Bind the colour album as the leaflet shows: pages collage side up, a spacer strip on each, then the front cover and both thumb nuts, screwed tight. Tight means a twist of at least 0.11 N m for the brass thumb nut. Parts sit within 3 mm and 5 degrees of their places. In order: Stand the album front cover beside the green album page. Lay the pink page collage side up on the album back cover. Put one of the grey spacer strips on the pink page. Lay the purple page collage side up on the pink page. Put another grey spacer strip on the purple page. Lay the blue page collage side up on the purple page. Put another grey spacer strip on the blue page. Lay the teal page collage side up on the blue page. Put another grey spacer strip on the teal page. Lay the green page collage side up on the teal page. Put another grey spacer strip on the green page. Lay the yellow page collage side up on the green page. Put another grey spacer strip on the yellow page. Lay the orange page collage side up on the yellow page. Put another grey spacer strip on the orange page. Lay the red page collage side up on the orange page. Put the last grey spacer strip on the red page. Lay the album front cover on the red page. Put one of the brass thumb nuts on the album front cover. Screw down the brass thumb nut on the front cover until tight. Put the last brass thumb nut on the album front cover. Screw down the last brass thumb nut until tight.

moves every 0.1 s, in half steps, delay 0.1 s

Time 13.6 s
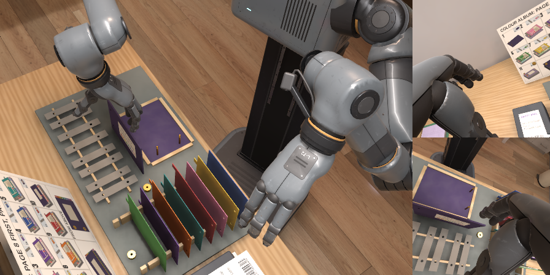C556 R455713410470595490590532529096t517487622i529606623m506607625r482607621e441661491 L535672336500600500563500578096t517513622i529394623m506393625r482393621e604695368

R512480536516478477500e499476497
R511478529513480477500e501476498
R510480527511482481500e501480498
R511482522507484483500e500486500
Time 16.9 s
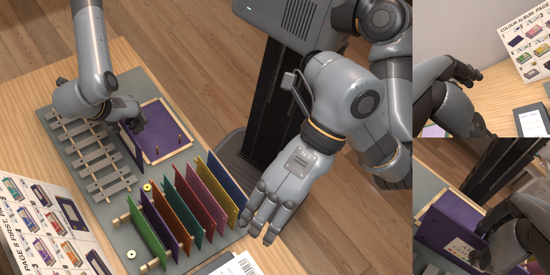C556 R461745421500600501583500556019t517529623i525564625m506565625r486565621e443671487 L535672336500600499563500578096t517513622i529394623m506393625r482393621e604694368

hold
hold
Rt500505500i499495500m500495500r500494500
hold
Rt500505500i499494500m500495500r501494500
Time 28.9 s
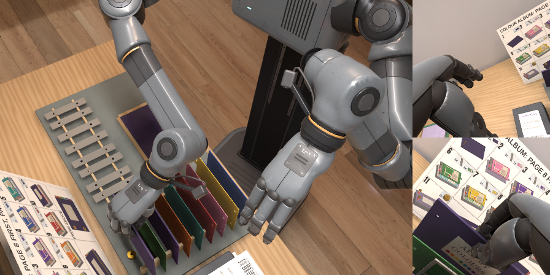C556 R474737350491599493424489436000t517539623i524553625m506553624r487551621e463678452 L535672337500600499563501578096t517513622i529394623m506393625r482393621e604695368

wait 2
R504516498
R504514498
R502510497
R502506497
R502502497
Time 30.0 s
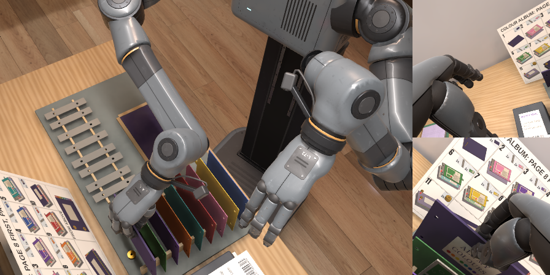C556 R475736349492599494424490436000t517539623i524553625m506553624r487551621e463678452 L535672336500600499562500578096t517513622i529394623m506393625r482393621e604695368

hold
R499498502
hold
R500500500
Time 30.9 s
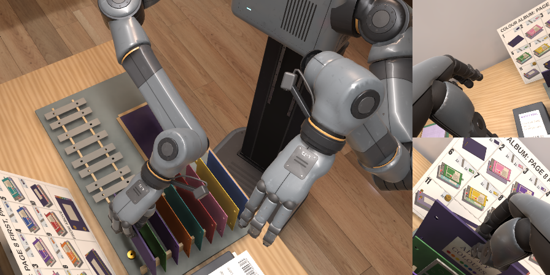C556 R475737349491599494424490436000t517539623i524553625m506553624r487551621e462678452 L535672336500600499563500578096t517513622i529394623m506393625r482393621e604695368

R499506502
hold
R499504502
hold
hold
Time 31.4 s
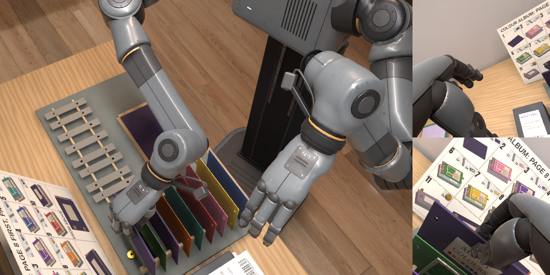C556 R475737349491599494424490436000t517539623i524553625m506553624r487550621e463677452 L535672336500600499563500578096t517513622i529394623m506393625r482393621e604694368

hold
R500502500
R501500498502500501500t504530485i498477488m500495498r500496498
R501500498503498502500
R504498498
R502498497502500501500
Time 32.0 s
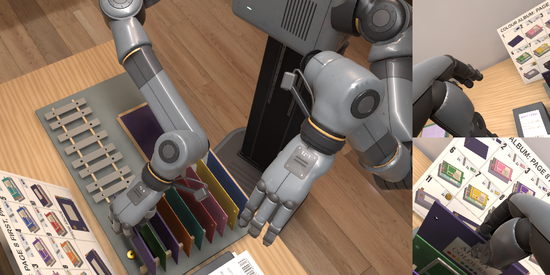C556 R475737349490599496424490435000t517539623i524553625m506553624r487551621e463677451 L535672336500600499563500578096t517513622i529394623m506393625r482393621e604694368

R502498497502500501500
R501500498
R500502500
R499502502
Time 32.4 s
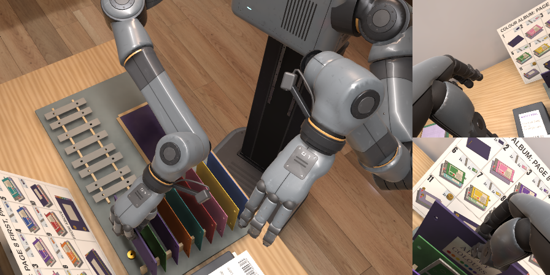C556 R475737348490599497424490435000t517539623i524553625m506553624r487551621e464677450 L535672336500600499563500578096t517513622i529394623m506393625r482393621e604694368

R498502503498500499500
R498500503497500498500
R498500503
R498500503498500499500
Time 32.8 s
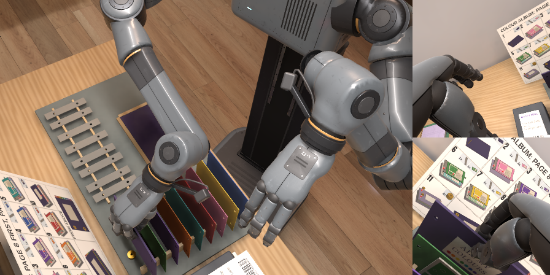C556 R475738349491599495424490435000t517539623i524553625m506553624r487551621e463677451 L535672336500600499563500578096t517513622i529394623m506393625r482393621e604694368

R498502503498500499500
hold
R500500500498500499500
R500498500
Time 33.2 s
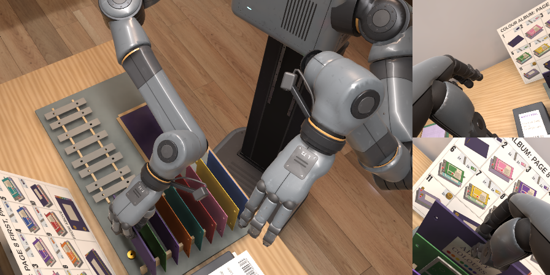C556 R475738349491599495424490435000t517539623i524553625m506553624r487551621e463678452 L535672336500600499563500578096t517513622i529394623m506393625r482393621e604694368

hold
hold
R500502500
R500506500
R500510500
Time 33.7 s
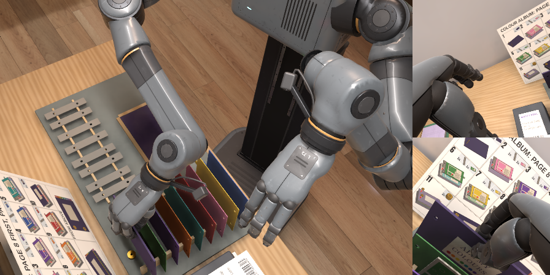C556 R474738349492599494424490436000t517539623i524553625m506553624r487551621e463678452 L535672336500600499563500578096t517513622i529394623m506393625r482393621e604694368

R500512500
R500514500
R500516500
R500516500
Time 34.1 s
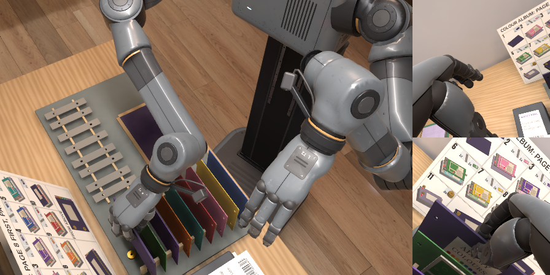C556 R474741349491599494424490436000t517539623i524553625m506553624r487551621e463679452 L535672336500600499563500578096t517513622i529394623m506393625r482393621e604694368

R500516500
R502512501
R502506501
hold
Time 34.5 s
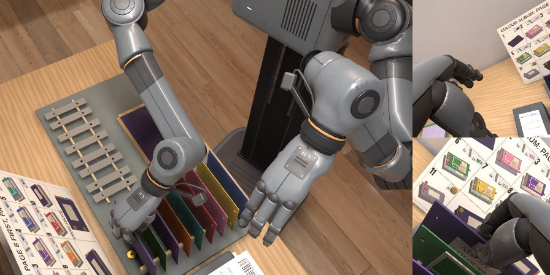C556 R475744349492599494424490436000t517539623i524553625m506553624r487551621e464681452 L535672336500600499563500578096t517513622i529394623m506393625r482393621e604694368

hold
R499500502t503523490i499482491m500496498r500496498
Rt501508498i500494498m500499500r500499499
Rt500499500i500501500m500501500r500501500
Rt500499500i500501500m500501500r500501500
Rt500499500i500501500m500502500r500502500
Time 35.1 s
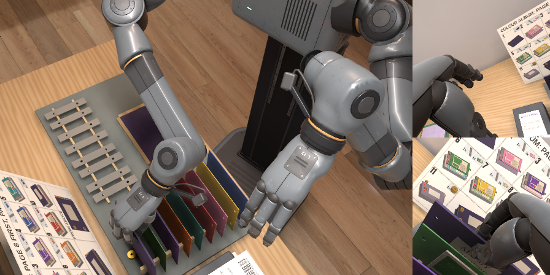C556 R475745349492599494424490436000t517537623i524555625m506554625r487552621e464681452 L535672336500600499563500578096t517513622i529394623m506393625r482393621e604694368

Rt500499500i500502500m500503500r500503500
Rt500495500i501507500m500506500r499507500
Rt500494500i501506499m500506500r499508500
Rt500497500
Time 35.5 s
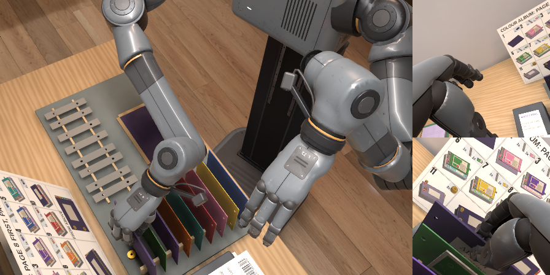C556 R475745349491599494424490436009t517534623i525560625m506559625r486557621e464681452 L535672336500600499563500578096t517513622i529394623m506393625r482393621e604694368

Ri500501500
hold
hold
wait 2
R502496501 Lt500495501i499505501m500506500r501506500
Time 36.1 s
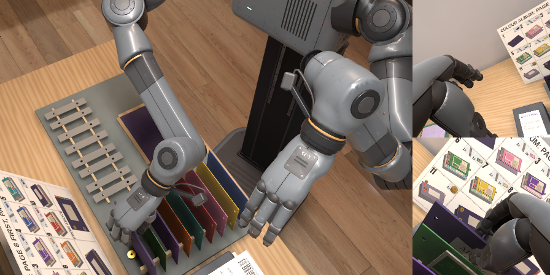C556 R475745349491599494424490436013t517532623i525562625m506561625r486562621e464681452 L535672336500600499563500578096t517513622i529394623m506393625r482393621e604694368

R502490501 Lt500489502i499511501m500511500r501511500
R500480500 Lt500490501i499512501m500512500r501512500
R497470501e491480500 Lt500488500i499512500m500512500r501512500e512492495
R498462503 Lt500489500i499511500m500512500r501512500e519488495
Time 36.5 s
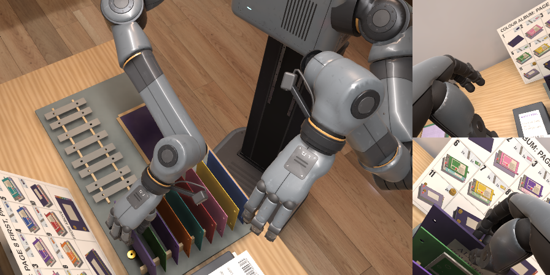C556 R474741349491599494424489436013t517532623i525562625m506561625r486562621e463679452 L535672336500600500563500578076t517500624i528408625m506407625r483407621e605694368

R499460506499500497500 Lt500488500i499511500m500512500r501512500e518488496
R502462517494500494500 Lt500486500i499511500m500512500r501512500e516488495
R503472531490500490500 Lt500488500i499512500m500512500r501512500e516488495
R502482549486502485500 Lt500490500i499512500m500512500r501512500e515488497
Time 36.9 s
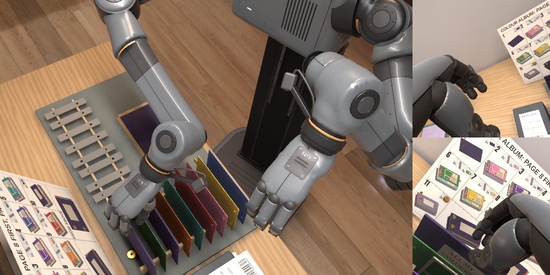C556 R475733353496599490424490436013t517532623i525562625m506561625r486562621e458676457 L535672336500600500563500578044t517484624i526423625m506423625r485423621e609691367

R506488563481504480500 Lt500491500i499513500m500512500r501512500e515488497
R507494573479504477500 L498500503502500501500t500491500i499513500m500512500r501512500e514488496
R508496578477504476500 L497502505504498500500t500490500m500512500r501511500e511486497
R508496576475504475500 L496508511510494499500t500489500i499507500m500506500r501506500e511484497
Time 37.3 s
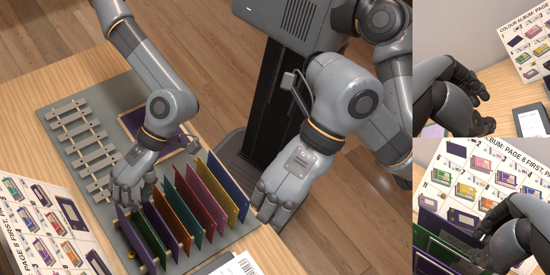C556 R476731365509597476421492439013t517532623i525562625m506561625r486562621e450678470 L535672336500600500562500578021t517475624i525437625m506436625r486436621e612689366

R507498573475502475500 L491518520514490499500t500497500i500503500m500501500r500504500e512482495
R506500575475502475500 L489526531522486498500t501492498i499507498m500504499e511484497
R508502576475504475500 L489530535527484497500t500498500i500501500m500502500e506486497
R511504573475504475500 L488532537529482498500t500495499i500502499m500501499e506488497
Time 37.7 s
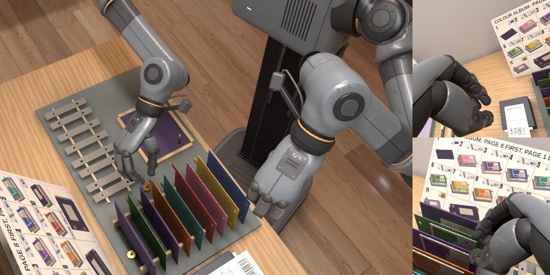C556 R478730381525587458419496442013t517532623i525562625m506561625r486562621e445682493 L533677342501599514556488582005t518465623i524444624m506442624r486442621e614686365

R516508569476502477500 L487534539531482497500t501488496i500506497m500503498e506492497
R523512561475502479500 L486534540531482497500t500499500i500499500m500501500e505492498
R528520555473500478500 L486534540531482497500i500496501m500499501e507492499
R533528551473500478500 L487534539531482499500t499505502e509494500
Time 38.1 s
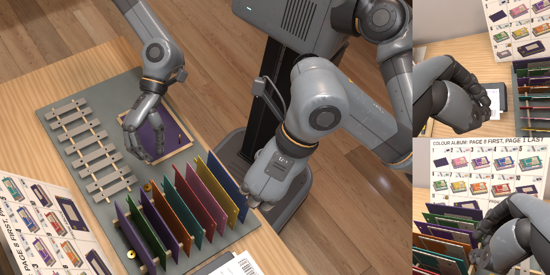C556 R483731395537573443417499444013t517532623i525562625m506561625r486562621e446685514 L530684351500593536544468584000t518461622i524445624m506444624r486442621e615684365

R537534548474500481500 L489534540531482499500e512494500
R536532541477500484500e556560571 L487536539531482497500e512494500
R533528535480500486500e565564567 L488536537530482496500e511492501
R523520524485500489500e558550551 L488536537529482498500e514494503
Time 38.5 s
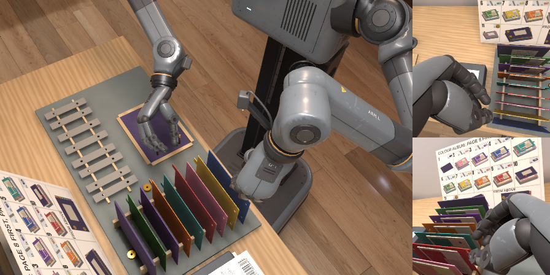C556 R491737405546554430417499444013t517532623i525562625m506561625r486562621e459697534 L526692362494581558530446578005t517464624i524442624m506442624r486442621e618682365

R514514515491500492500e543534534 L490538538531482499500e517496503
Re523518516 L489536540531482499500e516496504
L487538539531482497500e509510505
L487538539531482497500
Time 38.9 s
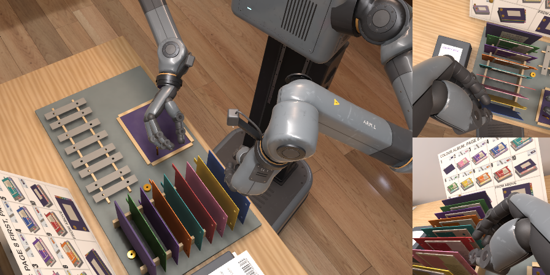C556 R493738407548550428417500444013t517532623i525562625m506561625r486562621e464702538 L524700371486566574519428567005t517464624i524442624m506442624r486442621e621682366

R500502500 L486538540531482499500
L488534541529482498500
L490534542529482498500
L490532538527484497500
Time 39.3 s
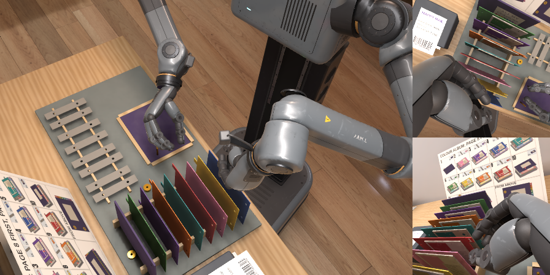C556 R493739407548550428417500444013t517532623i525562625m506561625r486562621e464702538 L521707380476548584509415551005t517464624i524442624m506442624r486442621e622689369

L491528532524486498500
L494520522516490500500
L497512514509494500500
L500506509504498500500
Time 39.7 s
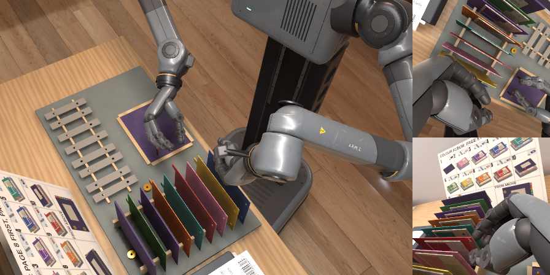C556 R493739407548550428417500444013t517532623i525562625m506561625r486562621e464702538 L519711386470537588505408540005t517464624i524442624m506442624r486442621e623693371

hold
hold
hold
R502502497t500502500i500498500m500499500r500498500
R506506494499502502500t501509498i500494498m500497499e516518500
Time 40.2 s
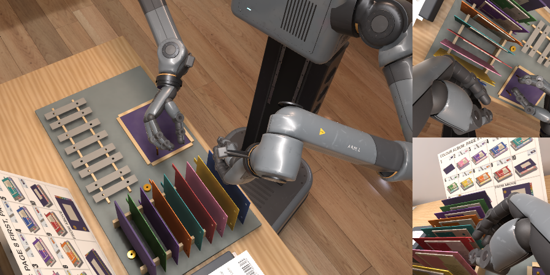C556 R494739406548550428417500444013t517532623i525562625m506561625r486561621e464702538 L519711386470536588505408539005t517464624i524442624m506442624r486442621e623693371

R510510490499504502500t500502499i500498499m500499499r500498500e527532497
R513514485498504503500t501508498i500495499m500497499e530538492 L500500500
R515516481496504502500t500497501i500501501m500500501e524536486
R514516483499506502500t500502500i500499500m500499500e521532484
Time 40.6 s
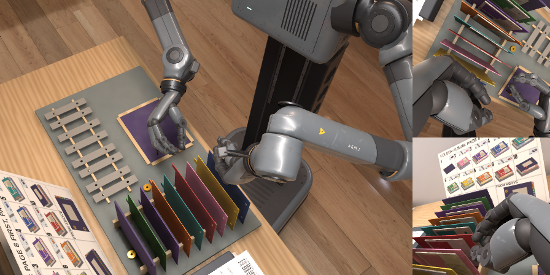C556 R496742403545550426415497447003t518539622i524557624m506559624r486559621e470710536 L519711386470536588505408539005t517464624i524442624m506442624r486442621e623693371

R513514485499506502500t499496502i500502501m500500501e521528484
R513514485499506502500e520524486
R511512488499504502500e516520488
R508508493499502502500t500499500e509514492
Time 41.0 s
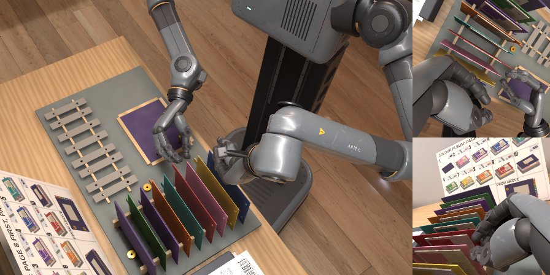C556 R499745400541550424413496450008t517535624i525559625m506559625r486559621e474715533 L519711386470536588505408539005t517464624i524442624m506442624r486442621e623693371

hold
R501500498
hold
hold
R501502498
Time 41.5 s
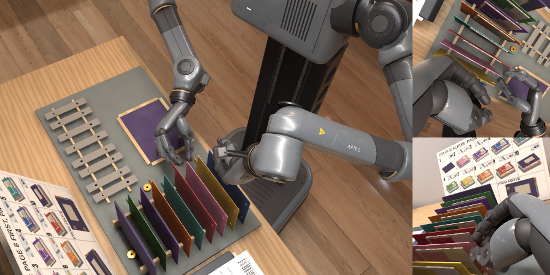C556 R499745399541550423413495451008t517534624i525559625m506559625r486559621e474716532 L519711386470536588505408539005t517464624i524442624m506442624r486442621e623693371

R502504497
R504504493
R506504490
R507506488
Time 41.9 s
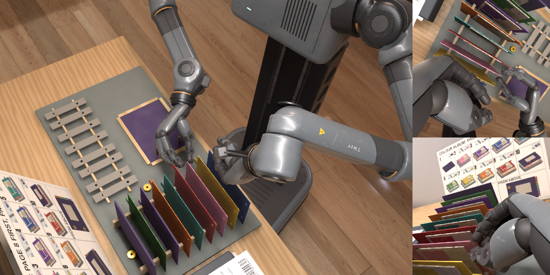C556 R500746398541550423413495451008t517534624i525559625m506559625r486559621e475717531 L519711386470536588505408539005t517464624i524442624m506442624r486442621e623693371

R506506490
R506508490
R506508490
R504506493
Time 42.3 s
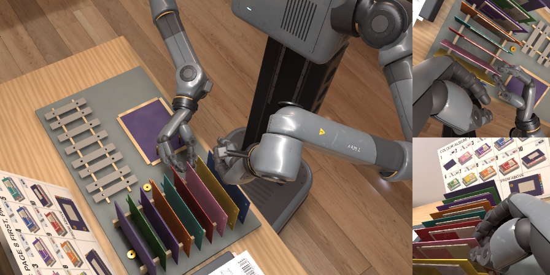C556 R501748396541550423413495451008t517534624i525559625m506558625r486559621e476719528 L519711386470536588505408539005t517464624i524442624m506442624r486442621e623693371

R503504495
hold
hold
hold
Rt500506500i499494500m500494500r500495500
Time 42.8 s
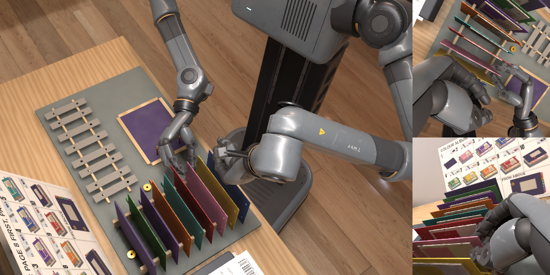C556 R502748395541550423413495451008t517534624i525559625m506558625r486559621e477720528 L519711386470536588505408539005t517464624i524442624m506442624r486442621e623693371

hold
Rt500506499i499493499m500494499r500495500
Rt501506498i500495498r501493500
Rt502519492i499489495m500494496r501493500
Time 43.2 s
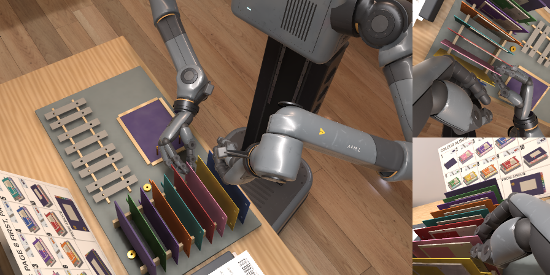C556 R502748395541550423413495451000t517538624i524553625m506554625r487554621e477720528 L519711386470536588505408539005t517464624i524442624m506442624r486442621e623693371

Rt504530485i499484492m500491495
Rt505532483i499482491m500490494
Ri498481491
hold
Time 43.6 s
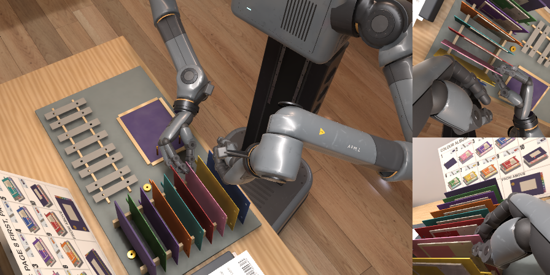C556 R502748395541550423413495451000t516541623i524553625m506553625r487549621e477720528 L519711386470536588505408539005t517464624i524442624m506442624r486442621e623693371

hold
Rt505530484e519508506
R502500501e556524518
Re584534522
Rr500494497e595536519
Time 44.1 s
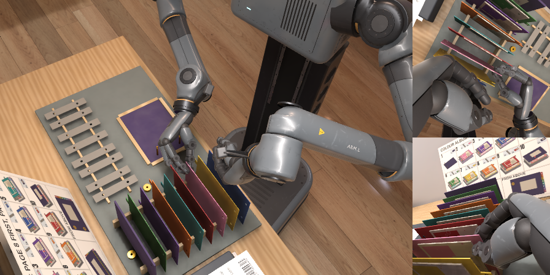C556 R502748395541550424413495450000t516541623i524553625m506553625r487549621e487724531 L519711386470536588505408539005t517464624i524442624m506442624r486442621e623693371

Re596530513
Re595524508
Re593518502
Re589512497
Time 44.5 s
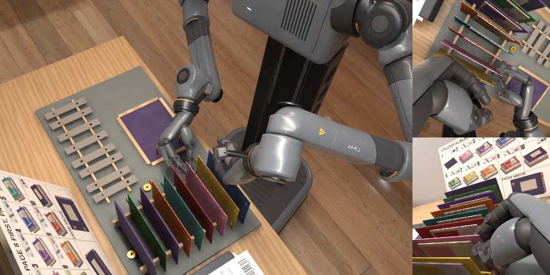C556 R502748395541550424413495450000t516541623i524553625m506553624r487549621e502729532 L519712386470536588505408539005t517464624i524442624m506442624r486442621e623693371

Re585508493
Re582504489
Re580500485
R500498500e563498485
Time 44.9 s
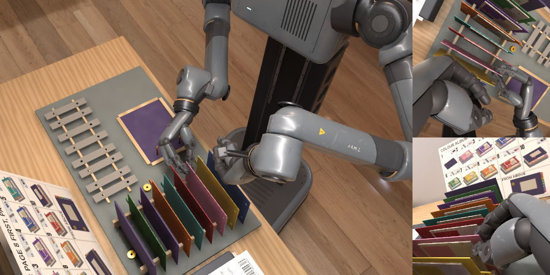C556 R502748395541549423413495451000t516541623i524553625m506553624r487549621e525730530 L519711386470536588505408539005t517464624i524442624m506442624r486442621e623693371

R500494500e527500492
R500488500e497500501
R500482500e484500505
R500478500e479502504
